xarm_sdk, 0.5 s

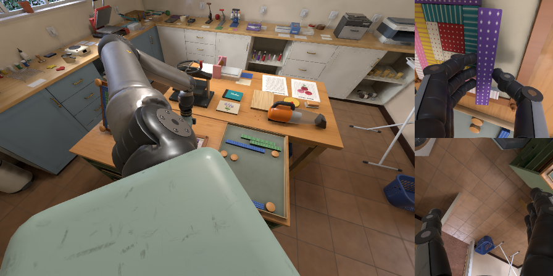R 390 -358 443, 0 0 -100, 0 100 0, 126, tips 0 -75 145, 23 74 147, 0 74 147, -23 74 147. L 207 592 66, -18 -21 -96, 64 72 -28, 21, tips 0 21 145, 23 -18 147, 0 -18 146, -23 -17 147. Base. Head 64 52. Camera 85 68 727, 27 55 -79, 90 -44 0
right.set_servo_cartesian([390.0, -357.5, 442.7, 179.9, -0.1, 180.0])
right.set_gripper_position(850)
right.move_thumb(0.0, -75.3, 145.1)
right.move_index(23.0, 73.6, 146.7)
right.move_middle(0.0, 73.6, 146.7)
right.move_ring(-23.0, 73.6, 146.7)
left.set_servo_cartesian([206.9, 591.6, 65.8, -163.9, 0.1, 138.2])
left.set_gripper_position(141)
left.move_thumb(0.0, 20.8, 144.8)
left.move_index(23.0, -18.0, 146.5)
left.move_middle(0.0, -17.9, 146.2)
left.move_ring(-23.0, -17.5, 146.8)
base.move(0.0, 0.0, 0.0)
head.move(63.8, 51.9)

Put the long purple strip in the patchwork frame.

right.set_servo_cartesian([390.0, -357.4, 442.7, 180.0, -0.1, 180.0])
left.set_servo_cartesian([178.3, 614.9, 61.9, -162.1, 0.1, 138.5])
left.set_gripper_position(42)
left.move_thumb(0.0, 10.5, 141.1)
left.move_index(23.0, -12.8, 144.8)
left.move_middle(0.0, -13.0, 144.6)
left.move_ring(-23.0, -11.5, 144.7)
base.move(0.1, 0.0, 0.0)
head.move(63.7, 51.9)
